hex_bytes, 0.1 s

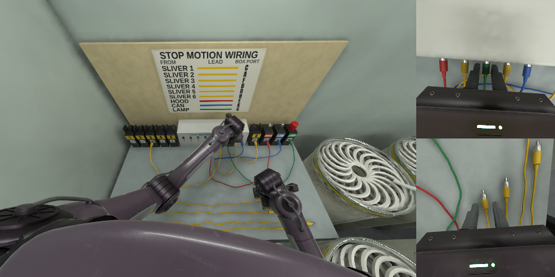R 243 638 164, 26 97 0, 1 -1 -100, 27. L 105 613 441, 0 96 27, 100 -1 1, 21. Base. Head 10 52. Camera 679, 0 79 61, 100 0 0

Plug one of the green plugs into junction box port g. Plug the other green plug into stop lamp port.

800800800800800800C0D800800800800800800C0D800800800800800
